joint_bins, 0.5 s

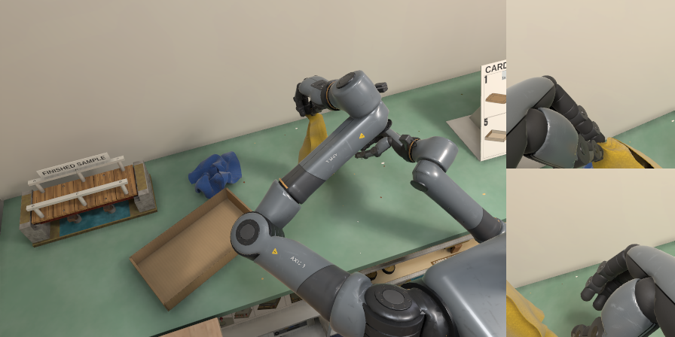R joints 10 16 -27 129 1 -70 87, 563 -51 163, 38 71 -59, 88 -47 0, 28, tips 17 25 123, 26 69 124, 6 69 125, -15 70 121. L joints 67 42 -41 115 34 -106 68, 609 81 330, 25 4 -97, -96 -15 -25, 0, tips 15 -40 124, 24 -52 125, 6 -48 125, -13 -47 121. Torso joints 650. Camera -50 464 1027, 60 -19 -77, -38 -92 -7

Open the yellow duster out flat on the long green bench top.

134 119 90 115 50 110 200 74 128 128 128 128 128 128 128 128 128 128 128 128 137 117 117 117 117 104 152 0 128 128 128 128 128 128 128 128 128 128 128 128 130
